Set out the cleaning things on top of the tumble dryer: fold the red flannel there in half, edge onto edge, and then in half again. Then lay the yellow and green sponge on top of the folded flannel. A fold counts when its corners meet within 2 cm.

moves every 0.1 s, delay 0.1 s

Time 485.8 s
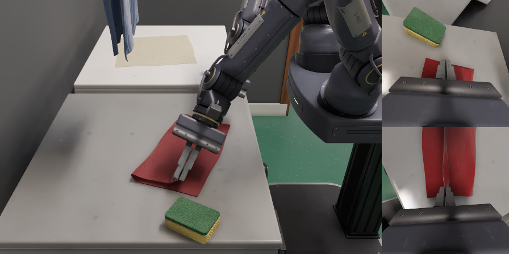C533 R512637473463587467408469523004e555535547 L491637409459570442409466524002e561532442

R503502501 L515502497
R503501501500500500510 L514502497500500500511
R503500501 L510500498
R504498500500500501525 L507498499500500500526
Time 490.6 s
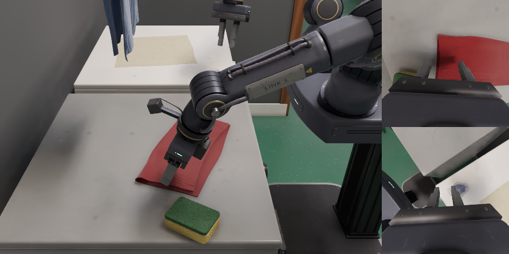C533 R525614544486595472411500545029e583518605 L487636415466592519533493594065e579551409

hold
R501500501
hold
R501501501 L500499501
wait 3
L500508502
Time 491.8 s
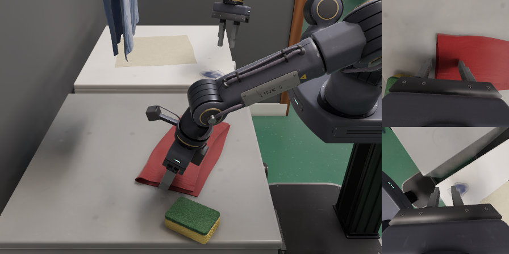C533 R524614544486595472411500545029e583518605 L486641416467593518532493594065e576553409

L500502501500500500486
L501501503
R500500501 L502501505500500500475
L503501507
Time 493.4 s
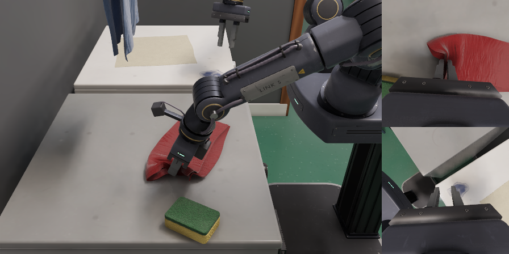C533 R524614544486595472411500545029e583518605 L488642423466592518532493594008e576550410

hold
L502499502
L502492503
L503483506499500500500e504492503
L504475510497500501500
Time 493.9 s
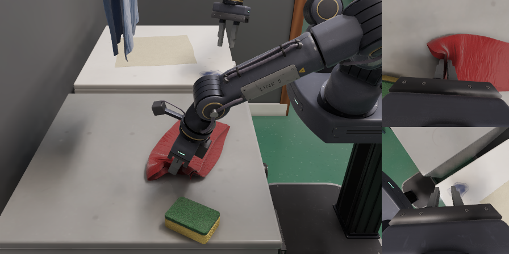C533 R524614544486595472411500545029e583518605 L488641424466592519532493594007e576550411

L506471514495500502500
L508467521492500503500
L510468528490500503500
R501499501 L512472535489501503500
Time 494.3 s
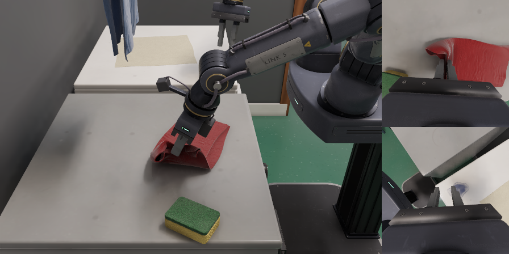C533 R524614544486595472411500545029e583518605 L490630429464593512532500595007e580540417

L514478540489501504500
L516490543489500504500
L517501543489500504500e497485525
L515512542489500504500
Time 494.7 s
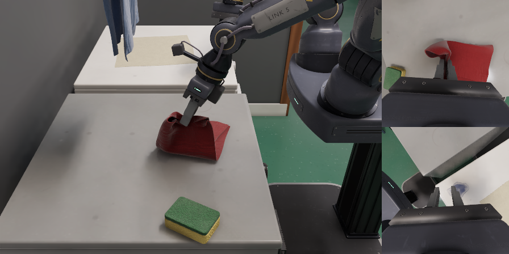C533 R524614544486595472411500545029e583518605 L495622445460591498532516593007e583527430

L514518537490500504500
L511522529492500503500
L509523522494500502500
L506522515
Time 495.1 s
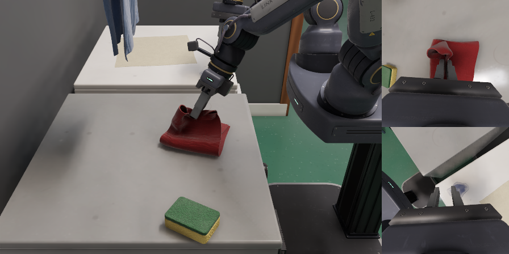C533 R524614544486595472411500545029e583518605 L500629461455588485531531590006e576525438

L504518510
L503510505
L502503502
hold
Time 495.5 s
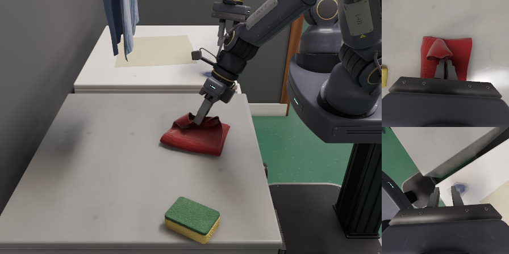C533 R524614544486595472411500545029e583518605 L502637465455587482531534589006e569528440

hold
hold
L501500500
L501500499
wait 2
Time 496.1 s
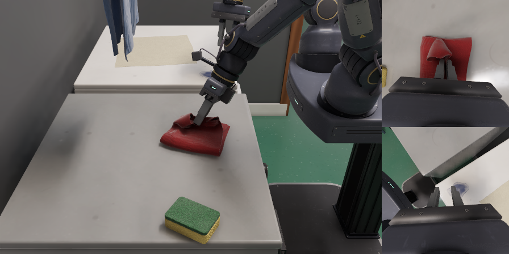C533 R524614544486595472411500545029e583518605 L502637465455587483531534589006e568528439

hold
L501500501493499503500
L502500502486499505500
L502500503483500506500
L502499502484500506500
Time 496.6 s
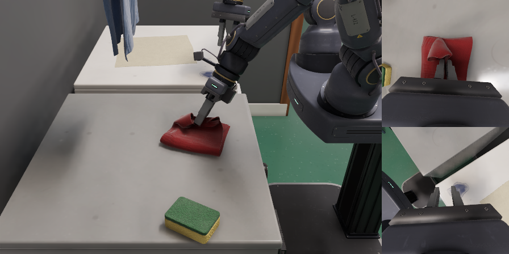C533 R524614544486595472411500545029e583518605 L502637466452584474529543585006e565529442

L502499502485500506500
L502499502487500505500
L502499502492500503500
hold
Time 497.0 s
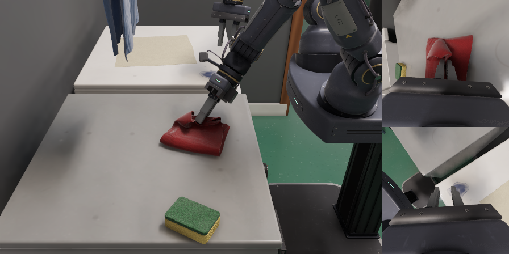C533 R524614544486595472411500545029e583518605 L502637466446573458525562574006e557532449

hold
hold
hold
L500499500503500499514
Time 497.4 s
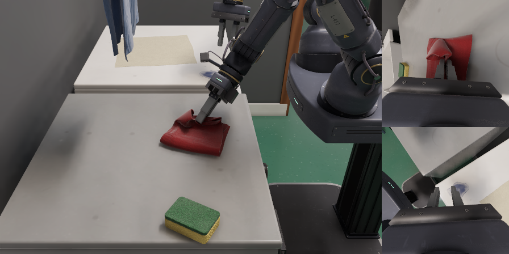C533 R524614544486595472411500545029e583518605 L503637467445571456525564573006e556533450

L500498500507500497530
L500497499511500496500
L500498499512500496500
L500499499508500498500
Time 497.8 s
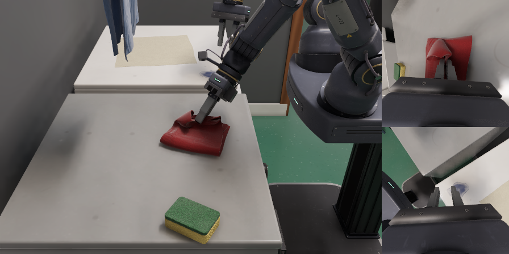C533 R524614544486595472411500545029e583518605 L502636467448577462527557578006e560531447

L501499499503500499500
L501499500
hold
hold
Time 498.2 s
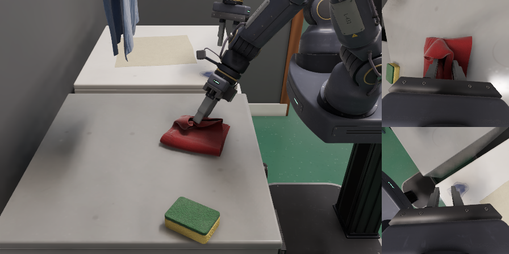C533 R524614544486595472411500545029e583518605 L502636466450580468528550582036e563530445

hold
hold
L502500499507500497516
L503500499515500495524e517497482
L502501499519500494500
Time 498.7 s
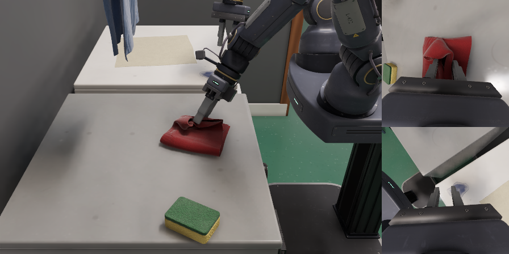C533 R524614544486595472411500545029e583518605 L502636466452583473529544585036e564529444

L501503501518500494500
L498502503516500494500
L497501507514500495500
L496499514510500497500
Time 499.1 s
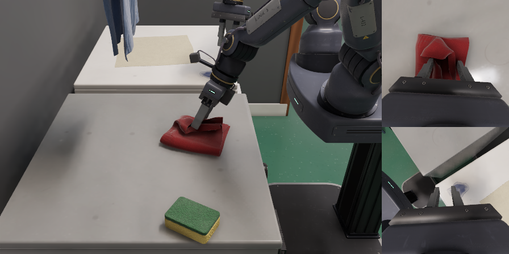C533 R524614544486595472411500545029e583518605 L502638467459591495531519593060e570529436

L497498520506500498500
L501499526503500499500
L505500528
L508500529
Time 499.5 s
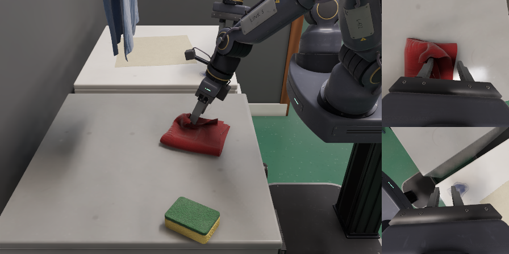C533 R524614544486595472411500545029e583518605 L501637476462592503532511594060e568530436

L510499528
L512498528
L512496525
L512491518
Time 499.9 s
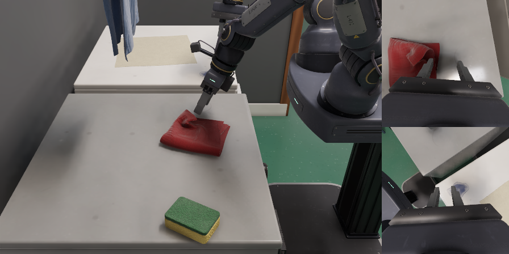C533 R524614544486595472411500545029e583518605 L505637487461592502532511594060e565529442

L511485510
L511480503
L510478499
L506485498
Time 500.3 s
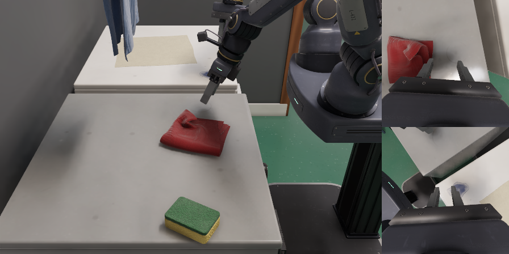C533 R524614544486595472411500545029e583518605 L509631491461592502532511594060e568526444

hold
hold
hold
L496500484502500500494e506503488
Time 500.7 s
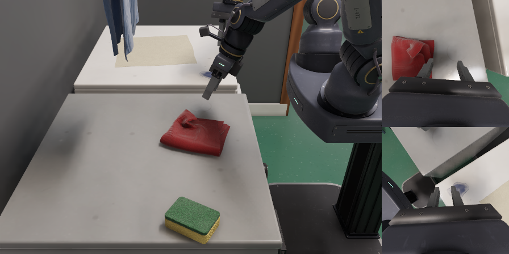C533 R524614544486595472411500545029e583518605 L510628491461592502532511594060e572524443

L491501467504500499487
L487502456505500498500
L487503456505500498482
L488502460505500499500
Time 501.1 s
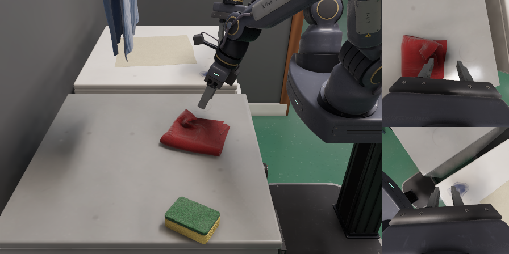C533 R524614544486595472411500545029e583518605 L506629477463593507532505595050e576526437

L491501467504500499500
L495501481
hold
hold
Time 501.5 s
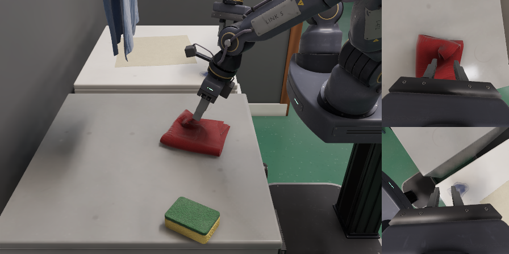C533 R524614544486595472411500545029e583518605 L503630466465593512532500595042e579529430

hold
hold
L501499500
L499501500499500497492
L496505501497500491500
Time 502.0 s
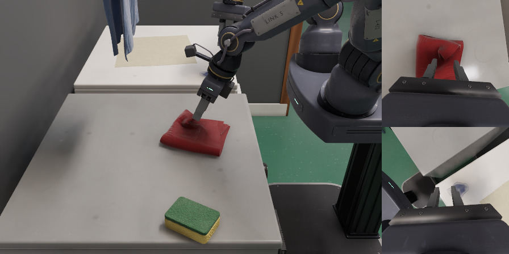C533 R524614544486595472411500545029e583518605 L503630466465593512532500595042e579529430

L494509502495501486487
L494512502494500484500
L497511502496500487487
L500509501498500494500
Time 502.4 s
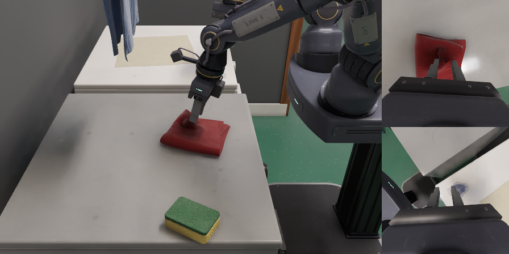C533 R524614544486595472411500545029e583518605 L500633466481598507532500595029e569534430

L502505500
hold
hold
L500500500
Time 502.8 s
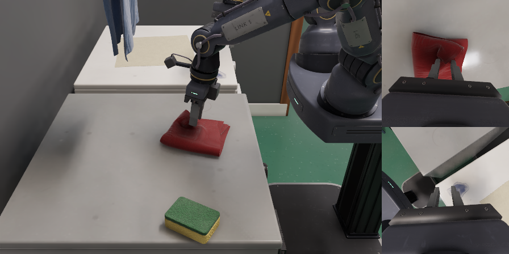C533 R524614544486595472411500545029e583518605 L500636467487599505532500595026e566536430

L500500500500500500490
L501500500500500500490
L501499500500500500490e499503497
hold
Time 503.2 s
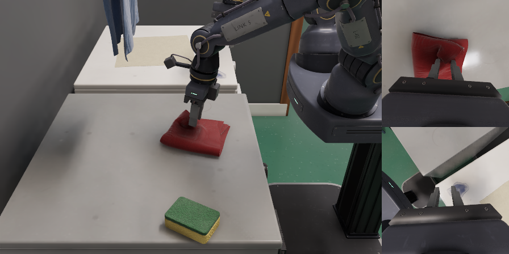C533 R524614544486595472411500545029e583518605 L500636466487599505532500595026e565537430

L501499500500500500490
hold
hold
hold
L501499500500500500495
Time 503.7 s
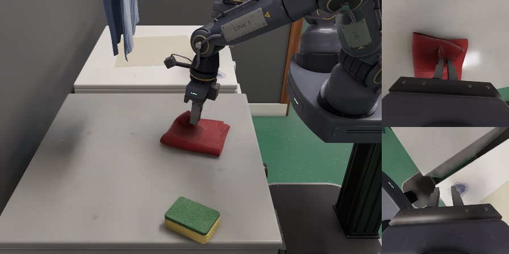C533 R524614544486595472411500545029e583518605 L500636466487599505533500595010e565537429

L501499500500500500495
hold
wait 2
L501499501500500500490
hold
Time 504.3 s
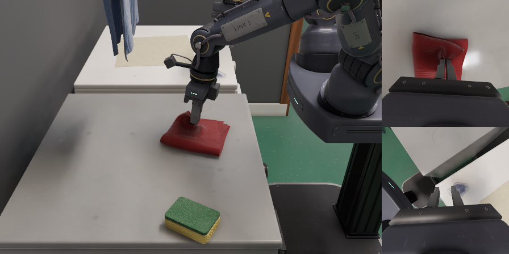C533 R524614544486595472411500545029e583518605 L500636466487599505533500595003e565537429

hold
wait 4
L500493503
L499487506499500501500
L497486512498500504500
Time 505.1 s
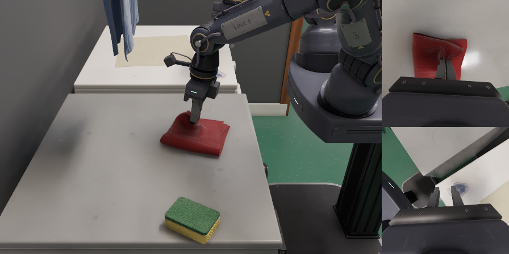C533 R524614544486595472411500545029e583518605 L500634467487599505533500595003e566537430

L496490518497500507500
L495497521494500510500
L495503521493500510500
L496507517495501507500
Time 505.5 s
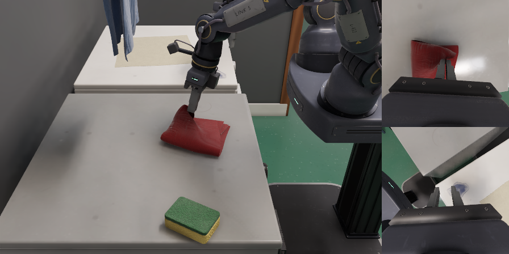C533 R524614544486595472411500545029e583518605 L498632474476597498532510594003e565533435

L498509512
L500506506
hold
hold
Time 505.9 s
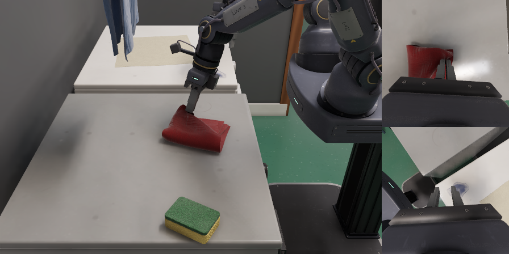C533 R524614544486595472411500545029e583518605 L497635479472596495532514594003e561533439

hold
hold
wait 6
L501500499500500500513
L500501497500500500529
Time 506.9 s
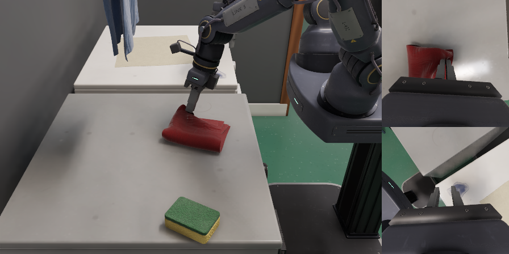C533 R524614544486595472411500545029e583518605 L497635478472596495532514594003e561533439

L500500497
L500498497
L501494498
L503490499500500500515
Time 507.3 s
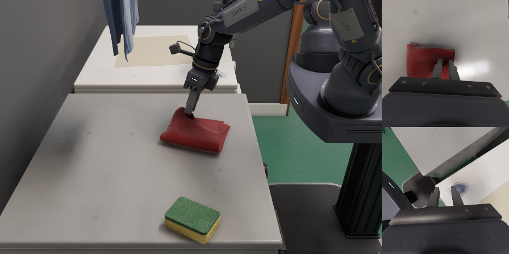C533 R524614544486595472411500545029e583518605 L496635477473596495532514594022e561533439

L509485499504500503500
L517482497508500506496
L529487494509501508500
L538496493509501510494
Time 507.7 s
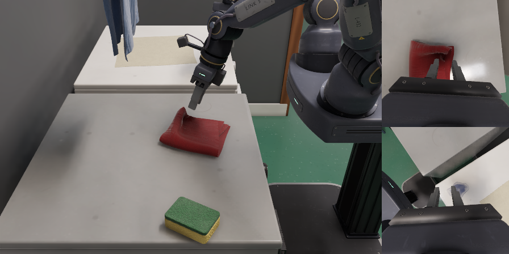C533 R524614544486595472411500545029e583518605 L501629476467594502532509594028e569529437

L540506493510501512500
L537512494511501511500
L524509498508501506500
L510503501
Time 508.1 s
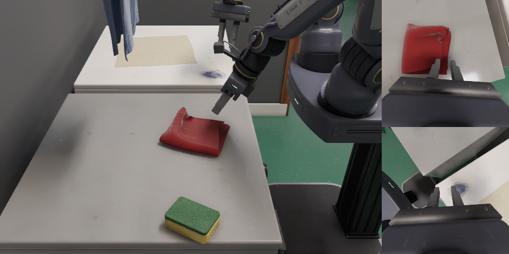C533 R524614544486595472411500545029e583518605 L516632473453587515532501595026e586522437

L501500501
hold
L501501500e499502497
L502506500499500500500e493503499
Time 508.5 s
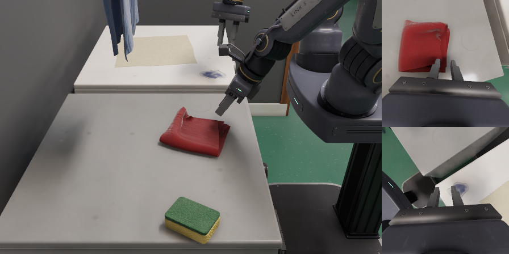C533 R524614544486595472411500545029e583518605 L517632474453587516532500595026e587521437

L502512501498500501497e486504500
L503515502497500501500e483507498
L503515502e483510494
L501512502
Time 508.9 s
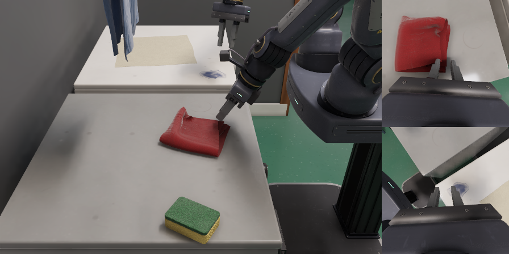C533 R524614544486595472411500545029e583518605 L518637474452587514532503595026e583523437

L498508502
L499504501
L500502500499500501493
L501501499
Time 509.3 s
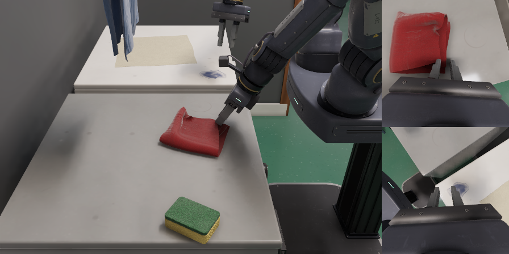C533 R524614544486595472411500545029e583518605 L517640475452587513532503595017e578526434

L500500498500500500492
L499499497500500500492
L499499496500500500497
L500500496
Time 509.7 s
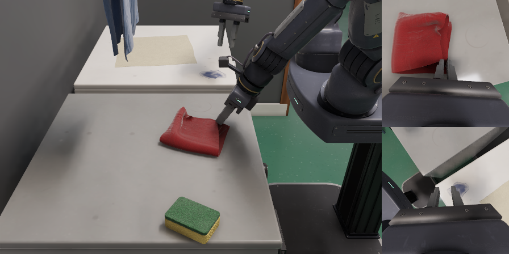C533 R524614544486595472411500545029e583518605 L517640474451586513532504595004e578526434

L500500497
L500500497
L500500497
L501501497
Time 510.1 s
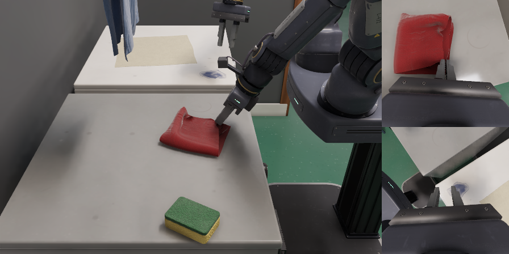C533 R524614544486595472411500545029e583518605 L516640472452586513532504595003e579526434

hold
hold
hold
L501496500
L502492500
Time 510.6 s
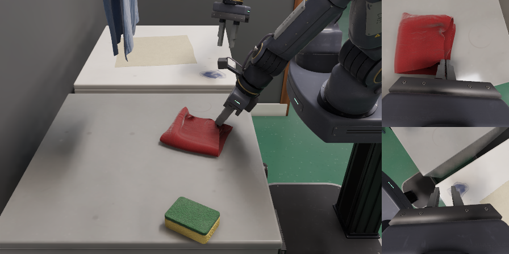C533 R524614544486595472411500545029e583518605 L516640472452587513532504595002e579526434

L504492499497500499500
L507495498495500498500
L508500498
L508503497499500499500
